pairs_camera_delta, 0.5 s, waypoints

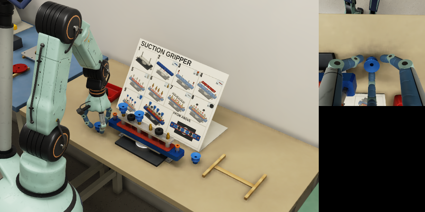R -229 75 1776, -3 82 57, -38 -54 75, 46, tips 0 -31 146, 27 16 147, -27 15 146. Base. Camera 1966, 2 -82 -58

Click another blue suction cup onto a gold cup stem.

position x=+0 y=+3 z=+2 rotation rx=+0.0 ry=+0.3 rz=-0.4 grip=-18 thumb thumb_x=+0 thumb_y=+11 thumb_z=+0 index index_x=-10 index_y=-6 index_z=+0 middle middle_x=+10 middle_y=-5 middle_z=+0 | base forward=+0 left=+0 turn_left=+0.0
